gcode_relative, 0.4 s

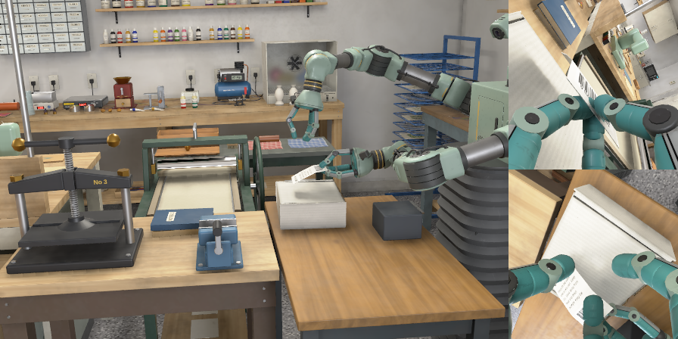R 654 -155 234, 23 17 -96, -97 5 -23, 35, tips 0 -26 146, 23 13 147, -22 13 147. L 606 -33 156, 99 -5 -13, 13 -1 99, 0, tips 0 9 146, 6 -3 146, -6 -3 147. Base. Camera 922 1607 622, -6 -96 -27, -100 7 -3

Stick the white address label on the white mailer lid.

T1 G91 G1 X25.2 Y50.2 Z-29.6 A-1.3 B0.3 C-0.8 S35.5
T2 G91 G1 X5.1 Y-1.5 Z-7.1 A0.2 B2.6 C0.1 S0.0
